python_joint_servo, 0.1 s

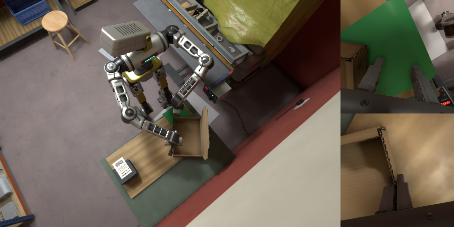R joints 87 19 -104 52 -83 76 -110, 583 -164 886, 0 0 -100, -60 -80 0, 3. L joints 96 10 -116 94 -85 65 -49, 404 0 876, 0 1 -100, -76 65 1, 47. Torso joints 429. Base. Camera 767 -324 2233, -26 19 -95, 59 80 0
right.servo_j([1.516, 0.329, -1.823, 0.915, -1.447, 1.323, -1.918])
right.gripper.move(0.003)
left.servo_j([1.676, 0.167, -2.024, 1.632, -1.484, 1.138, -0.851])
left.gripper.move(0.047)
torso.move(0.429)
base.move(0.000, 0.000, 0.000)

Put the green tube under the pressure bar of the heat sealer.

right.servo_j([1.516, 0.328, -1.824, 0.914, -1.447, 1.324, -1.919])
left.servo_j([1.676, 0.161, -2.024, 1.628, -1.480, 1.137, -0.693])
